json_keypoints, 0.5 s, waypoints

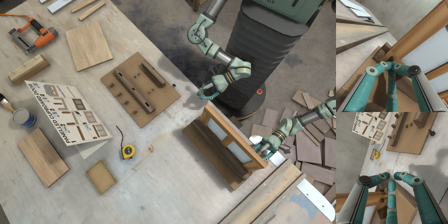R 531 -98 133, 75 -48 -45, -38 25 -89, 11, tips 0 -14 146, 11 7 146, -11 7 147. L 652 298 91, 97 -25 -7, 0 -25 97, 0, tips 0 5 145, 4 -4 147, -6 -3 146. Base. Camera 983 67 1157, -25 -23 -94, -58 81 -4
{"right": {"points": [440.9, -40.5, 187.9, 537.0, -101.6, 147.2, 525.4, -94.0, 119.8], "thumb": [0.0, -13.6, 146.3], "index": [11.4, 6.5, 146.4], "middle": [-11.5, 6.6, 146.6]}, "left": {"points": [535.5, 328.1, 98.6, 651.5, 295.9, 100.4, 651.5, 300.9, 81.0], "thumb": [0.0, 4.7, 145.5], "index": [4.2, -4.1, 147.3], "middle": [-5.9, -3.4, 146.1]}, "base": [0.0, 0.0, 0.000]}

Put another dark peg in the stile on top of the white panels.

{"right": {"points": [449.4, -71.2, 207.7, 531.4, -137.6, 148.2, 517.3, -123.3, 122.0], "thumb": [0.0, -14.6, 146.3], "index": [12.4, 7.5, 146.4], "middle": [-12.0, 6.8, 146.4]}, "left": {"points": [535.5, 328.4, 98.0, 651.5, 291.6, 117.4, 651.4, 305.7, 62.8], "thumb": [0.0, -18.6, 129.1], "index": [-27.7, 16.0, 116.3], "middle": [24.0, 13.7, 118.2]}}
